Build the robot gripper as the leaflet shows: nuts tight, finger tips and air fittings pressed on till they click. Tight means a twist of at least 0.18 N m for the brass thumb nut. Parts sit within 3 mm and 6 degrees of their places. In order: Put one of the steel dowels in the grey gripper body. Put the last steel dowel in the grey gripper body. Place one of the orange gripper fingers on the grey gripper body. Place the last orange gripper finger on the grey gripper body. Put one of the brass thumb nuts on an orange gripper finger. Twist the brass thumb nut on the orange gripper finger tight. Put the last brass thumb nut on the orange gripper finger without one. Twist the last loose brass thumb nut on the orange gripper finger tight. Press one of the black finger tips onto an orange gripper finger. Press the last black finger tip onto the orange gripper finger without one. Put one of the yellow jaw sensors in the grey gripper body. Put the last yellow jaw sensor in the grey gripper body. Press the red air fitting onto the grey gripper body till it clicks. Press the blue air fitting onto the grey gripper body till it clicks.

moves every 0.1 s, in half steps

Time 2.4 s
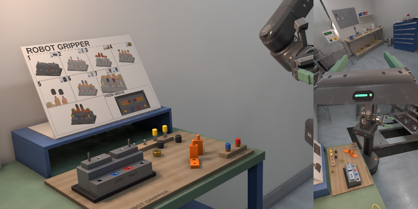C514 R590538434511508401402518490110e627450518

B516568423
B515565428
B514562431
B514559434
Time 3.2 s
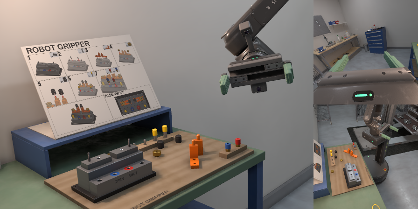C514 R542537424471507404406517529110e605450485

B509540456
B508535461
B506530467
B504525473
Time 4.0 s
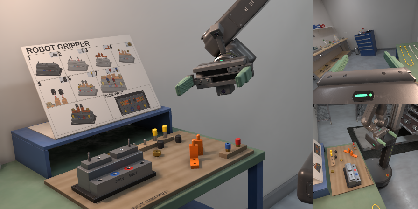C514 R522537425457507410412517544110e592450475

hold
hold
hold
R494508513504502497500
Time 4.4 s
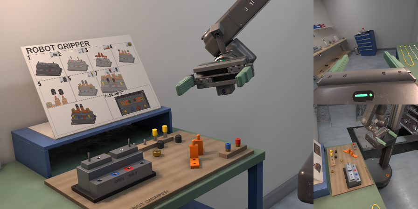C514 R522538425457508410412517544110e592450475

R488518530508506493500
R478532554513510486500
R471542573520514483500
R467546586522516482500
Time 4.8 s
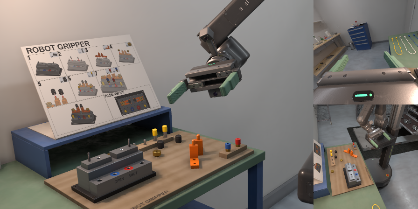C514 R516545438451523416418521553110e591450477

R468546593523518480500
R471544600522522482500
R477540602521522484500
R480536604521522484500
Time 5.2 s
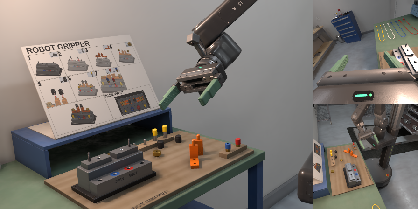C514 R510555460444542429430521568110e591451481

R481532607521524484500
R485528608520524485500
R491524609520524487500
R496522609520526487500
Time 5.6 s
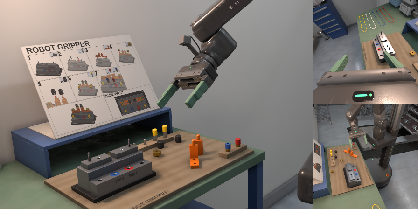C514 R507561484438558447446517582110e591451485

R498518610520526487460
R499514611519526489460
R504510611518526491460
R508508611520526492460
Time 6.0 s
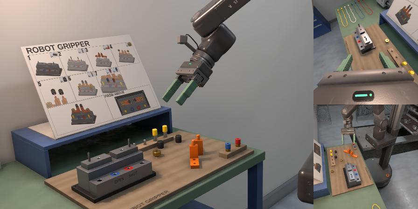C514 R508564509435568467463509593071e592451488

R510504607519524494468
R512502590514520494500
R511500572512518495500
R508498544508512497500
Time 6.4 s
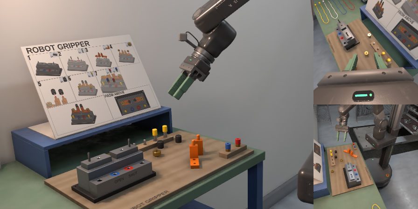C514 R510565527434574484477501597050e593451491

R505498518
R502498505
R501498503502502501500
hold
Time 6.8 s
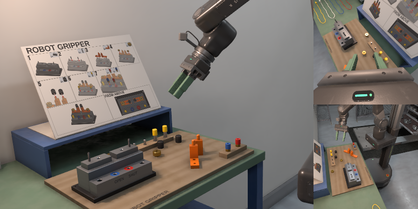C514 R510564529434574486479500598050e593451492

hold
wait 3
R504498497
hold
hold
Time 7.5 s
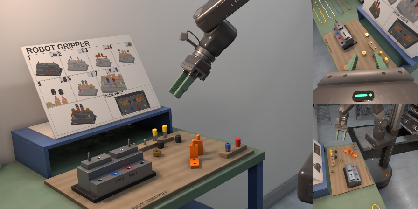C514 R510564529434574486479500598050e593451491

hold
R501498503500498500482
R501498507500494500500
R489514514500488500500
R472534520500482500500
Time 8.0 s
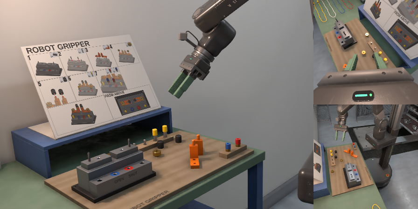C514 R509565530435574483474500597050e591453494

R459556525501478498500
R452566526501474498500
R451572523500474500500
R452574521500478500500
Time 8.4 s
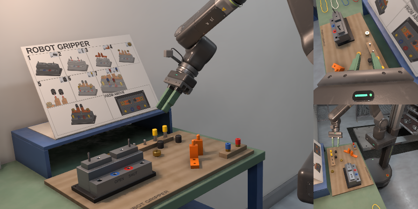C514 R499579536440575471456500590032e574463508

R454572517500480500500
R458568513502482501500
R467554508502486501500
R477540502500492500500
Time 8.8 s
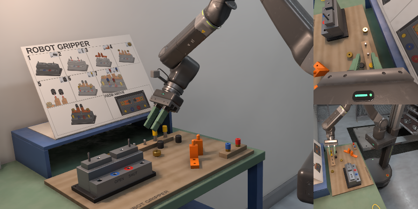C514 R489595539445575463444500583032e561476518

R487522498
R496508498
R501500498
hold
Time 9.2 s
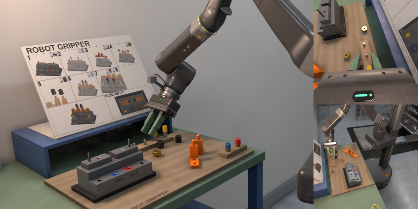C514 R487598539445575462444500583032e559479519

hold
R501500498
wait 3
R495506496
R489516495
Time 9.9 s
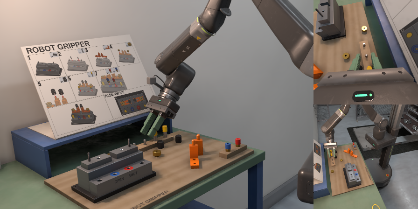C514 R486599539445575462444500583032e558480519

R487522494500498500500
R490522493
R494514495
R497506496
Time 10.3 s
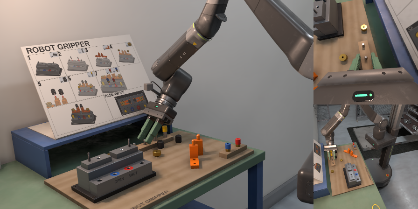C514 R484603538446575462443500582032e555483520

hold
R501500498
R501500498500500500468
hold
hold
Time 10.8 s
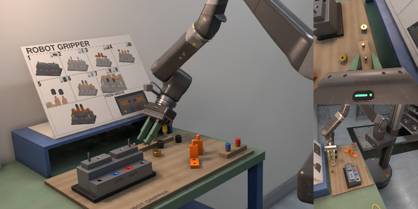C514 R484604538446575462443500582032e554483520

hold
hold
hold
hold
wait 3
